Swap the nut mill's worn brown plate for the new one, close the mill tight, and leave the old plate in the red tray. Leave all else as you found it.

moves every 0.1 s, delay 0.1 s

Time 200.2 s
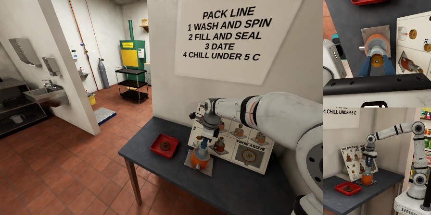C531 R557611343500600500558500582029e551519257

R500501502500552500500
R500501502500553500500
R500501502500553500500
R500501502500553500500
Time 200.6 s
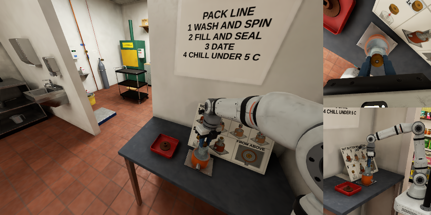C531 R556611344500600500599500516029e551519258

R500501502500553500500
R500501502500553500500
R501501502500553500500
R501501502500553500500
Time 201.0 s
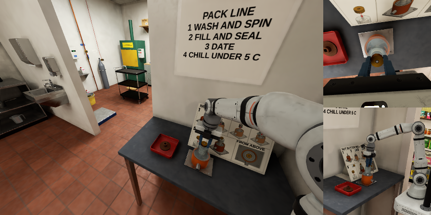C531 R556611344500600500581500441029e551519257

R501501502500553500500
R501501502500553500500
R501501501500553500500
R501501501500553500500
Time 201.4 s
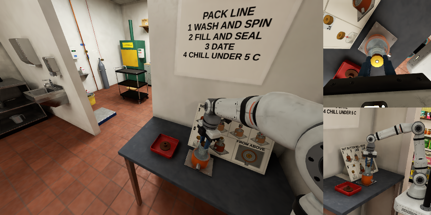C531 R556611344500600500515500401029e551519258

R501501501500553500500
R501502501500553500500
R501501500500552500500
R501501500500551500500
